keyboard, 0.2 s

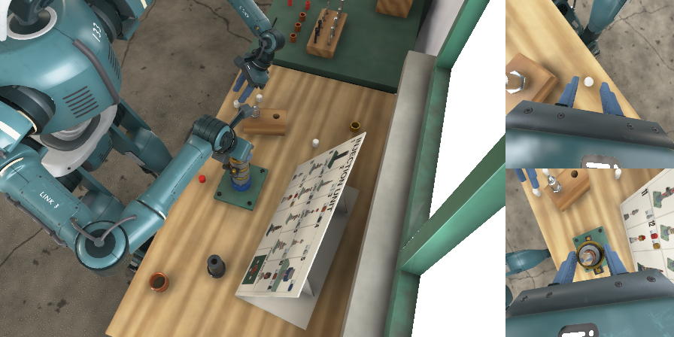R -57 852 559, 21 91 37, 87 0 -49, 50. L -65 977 865, -49 85 -19, -36 0 93, 40. Base. Camera 1032, -2 86 51, 100 2 0

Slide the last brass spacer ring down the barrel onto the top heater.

R> f2 x10
